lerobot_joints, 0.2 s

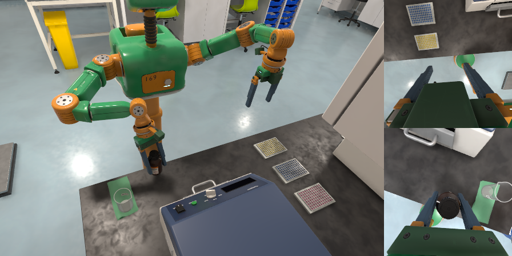R joints 83 44 -88 122 -116 80 65, 393 -98 78, 37 11 -92, 27 -96 0, 49. L joints 140 46 -126 68 119 -106 15, 377 300 261, -1 0 -100, 0 -100 0, 80. Torso joints 872. Camera 846 -217 735, -63 34 -70, 41 91 7
{"right_j1.pos": 83.4, "right_j2.pos": 43.6, "right_j3.pos": -88.2, "right_j4.pos": 122.1, "right_j5.pos": -115.8, "right_j6.pos": 79.8, "right_j7.pos": 64.6, "right_grip.pos": 61, "left_j1.pos": 139.8, "left_j2.pos": 46.5, "left_j3.pos": -125.7, "left_j4.pos": 67.7, "left_j5.pos": 118.6, "left_j6.pos": -106.0, "left_j7.pos": 14.8, "left_grip.pos": 100, "t1.pos": 871.8}

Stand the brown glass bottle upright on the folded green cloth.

{"right_j1.pos": 82.7, "right_j2.pos": 55.2, "right_j3.pos": -87.4, "right_j4.pos": 126.0, "right_j5.pos": -115.1, "right_j6.pos": 79.8, "right_j7.pos": 63.2, "right_grip.pos": 51, "left_j1.pos": 139.9, "left_j2.pos": 46.4, "left_j3.pos": -125.7, "left_j4.pos": 67.9, "left_j5.pos": 118.5, "left_j6.pos": -105.9, "left_j7.pos": 14.9, "left_grip.pos": 100, "t1.pos": 871.9}
